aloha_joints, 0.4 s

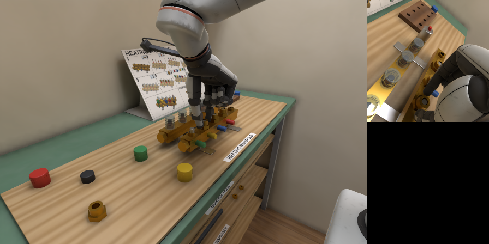R joints -24 6 105 -66 99 85, 532 67 92, 0 1 -100, 14 -99 -1, 16, tips 20 41 176, 22 93 178, 10 63 91, -15 60 81, -31 58 74. Torso joints 325. Base. Camera 209 499 321, 63 -66 -41, -73 -68 -2
[-0.422, 0.105, 1.828, -1.148, 1.733, 1.475, 0.12, 0.020, 0.041, 0.176, 0.022, 0.093, 0.178, 0.010, 0.063, 0.091, -0.015, 0.060, 0.081, -0.031, 0.058, 0.074, 0.325, 0.000, 0.000, 0.000]

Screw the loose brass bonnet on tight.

[-0.421, 0.105, 1.835, -1.145, 1.718, 1.479, 0.15, 0.021, 0.037, 0.176, 0.021, 0.095, 0.178, 0.009, 0.062, 0.102, -0.014, 0.057, 0.090, -0.030, 0.056, 0.081, 0.325, 0.000, 0.000, 0.000]
